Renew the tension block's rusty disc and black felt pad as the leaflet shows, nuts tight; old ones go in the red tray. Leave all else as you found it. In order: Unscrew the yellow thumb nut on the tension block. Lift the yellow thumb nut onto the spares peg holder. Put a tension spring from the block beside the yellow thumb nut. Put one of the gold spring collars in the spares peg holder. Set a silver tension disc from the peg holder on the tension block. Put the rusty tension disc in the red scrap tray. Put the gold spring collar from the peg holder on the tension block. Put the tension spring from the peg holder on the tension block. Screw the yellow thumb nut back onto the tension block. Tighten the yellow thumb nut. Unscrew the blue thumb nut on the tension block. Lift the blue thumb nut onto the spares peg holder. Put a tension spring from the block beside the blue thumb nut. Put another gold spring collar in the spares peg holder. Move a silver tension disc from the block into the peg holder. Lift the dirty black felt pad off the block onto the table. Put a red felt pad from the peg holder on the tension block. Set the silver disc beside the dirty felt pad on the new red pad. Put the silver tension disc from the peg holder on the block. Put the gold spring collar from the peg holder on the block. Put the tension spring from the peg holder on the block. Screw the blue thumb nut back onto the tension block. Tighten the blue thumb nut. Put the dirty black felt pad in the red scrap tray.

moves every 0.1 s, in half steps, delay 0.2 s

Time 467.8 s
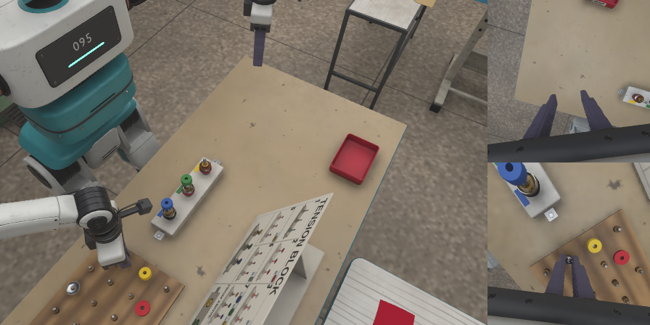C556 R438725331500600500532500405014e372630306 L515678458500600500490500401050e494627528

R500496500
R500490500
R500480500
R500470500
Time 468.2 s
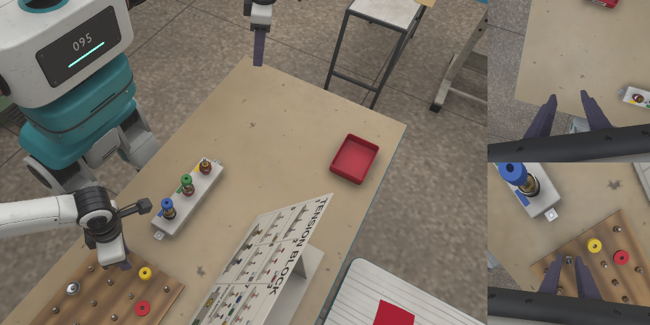C556 R438724331500600500532500405027e372630306 L515678458500600500490500401050e493627528

R502458502
R505448507
R515444524
R527452545
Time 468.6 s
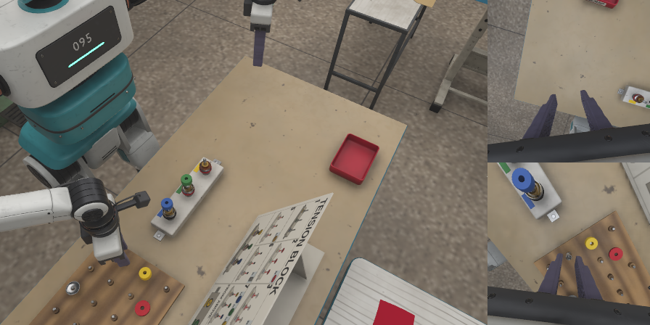C556 R438717331500600500532500405027e371627307 L514678458500600500490500401050e494627528

R537462557e554470516
R542468560
R542474562500500500504
R543482565
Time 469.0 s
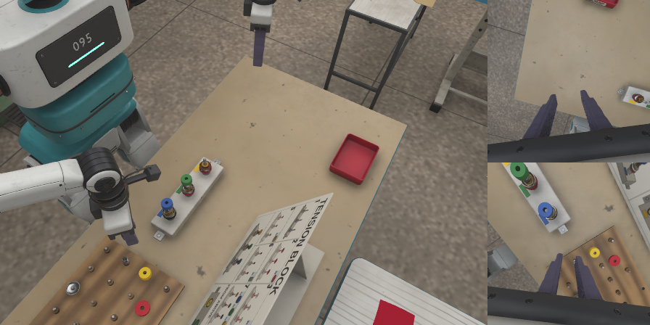C556 R445706341500600500532500405027e377622309 L515678458501600500490500401050e494627528

R545490567
R546496570
R547498568502500500497e568490537
R547498568
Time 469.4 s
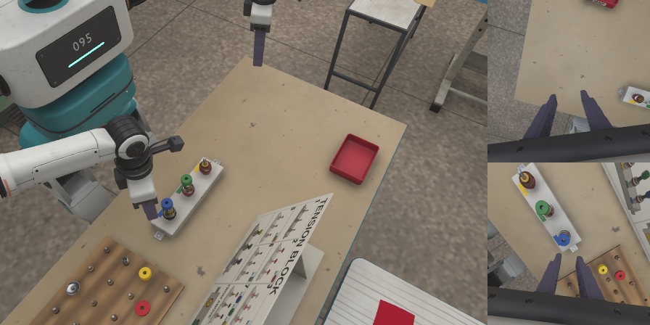C556 R454703356500600499532499405030e392618314 L515678458501600500490501401050e494627528

R545500567
R544500569500500498500
R544500569
R544502569
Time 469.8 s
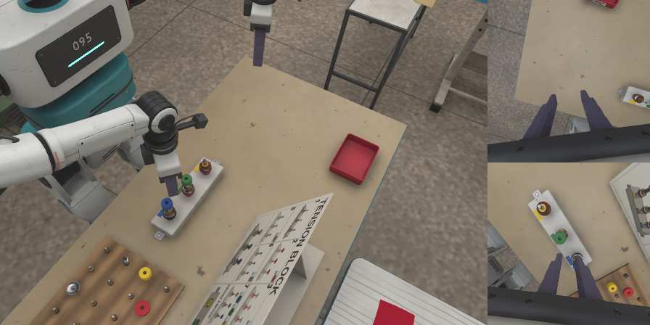C556 R465703371499600500532500405028e407617323 L515678458501600500490500401050e494627528

R545502567
R542500560
R535506553
R531514546
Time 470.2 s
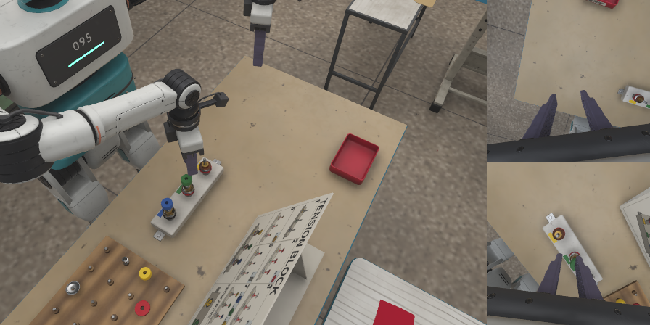C556 R475703386499600500532500405028e420618335 L515678458501600500490501401050e494627528

R523526534500500498504
R513536517
R505540505
R500538502500500500497
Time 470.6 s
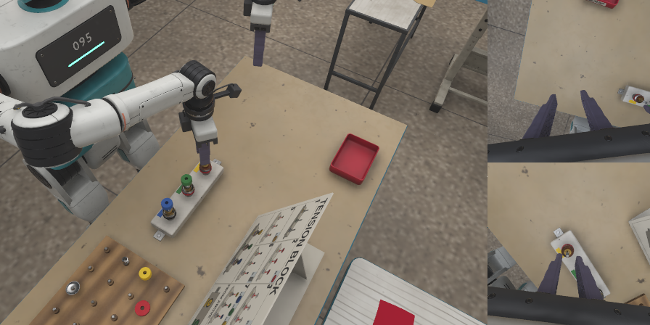C556 R481707394500600500532500405028e428621344 L515678458501600500490500401050e494627528

R500532502
R500524502
R500518502
R500512500e500498502
